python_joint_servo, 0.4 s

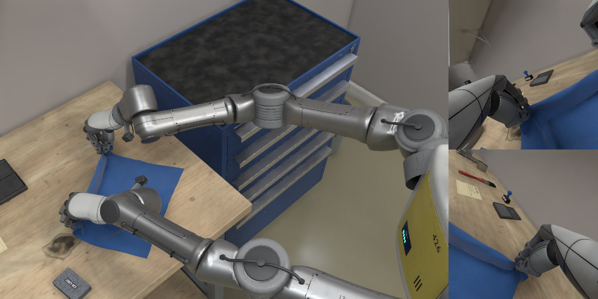R joints 63 43 -47 61 43 -58 39, 892 -370 966, 13 -2 -99, 98 -14 14, 0, tips 17 41 135, 25 52 135, 7 53 136, -11 51 132. L joints 89 -2 -61 14 -145 32 -127, 905 -145 958, 43 -13 -90, -90 5 -43, 0, tips 18 -45 134, 25 -59 135, 6 -58 136, -11 -53 131. Torso joints 698. Camera 518 481 1964, 2 -65 -76, -100 -4 1
right.servo_j([1.105, 0.757, -0.817, 1.069, 0.754, -1.017, 0.676])
right.gripper.move(0.000)
right.move_thumb(0.017, 0.041, 0.135)
right.move_index(0.025, 0.052, 0.135)
right.move_middle(0.007, 0.053, 0.136)
right.move_ring(-0.011, 0.051, 0.132)
left.servo_j([1.546, -0.028, -1.073, 0.240, -2.530, 0.554, -2.212])
left.gripper.move(0.000)
left.move_thumb(0.018, -0.045, 0.134)
left.move_index(0.025, -0.059, 0.135)
left.move_middle(0.006, -0.058, 0.136)
left.move_ring(-0.011, -0.053, 0.131)
torso.move(0.698)

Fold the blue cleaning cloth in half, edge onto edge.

right.servo_j([1.055, 0.841, -0.776, 1.302, 0.766, -1.189, 0.761])
right.move_thumb(0.019, 0.058, 0.130)
right.move_index(0.024, 0.046, 0.133)
right.move_middle(0.006, 0.048, 0.134)
right.move_ring(-0.011, 0.052, 0.131)
left.servo_j([1.526, 0.095, -1.031, 0.466, -2.364, 0.772, -2.349])
left.move_thumb(0.019, -0.055, 0.131)
left.move_index(0.024, -0.052, 0.133)
left.move_middle(0.006, -0.055, 0.133)
